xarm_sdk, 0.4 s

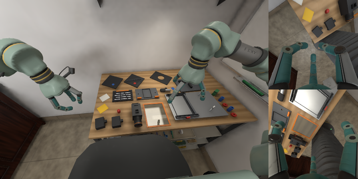R 395 -266 1019, 0 0 -100, -100 0 0, 142, tips 0 -88 143, 75 44 144, -76 44 143. L 403 242 997, 0 -21 -98, 1 -98 21, 36, tips 0 26 147, 22 -13 146, -23 -13 147. Base. Head -6 46. Camera 106 -8 1364, 69 -7 -72, -10 -100 0
right.set_servo_cartesian([395.1, -266.1, 1018.6, 179.8, 0.0, -89.7])
right.set_gripper_position(850)
right.move_thumb(0.0, -88.2, 143.0)
right.move_index(75.4, 44.1, 143.8)
right.move_middle(-75.8, 44.4, 143.0)
left.set_servo_cartesian([402.7, 242.1, 996.9, 167.6, 0.1, 0.4])
left.set_gripper_position(216)
left.move_thumb(0.0, 25.9, 146.8)
left.move_index(22.4, -12.8, 146.2)
left.move_middle(-23.1, -12.8, 147.1)
base.move(0.0, 0.0, 0.0)
head.move(-5.7, 45.8)

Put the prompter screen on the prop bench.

finish()
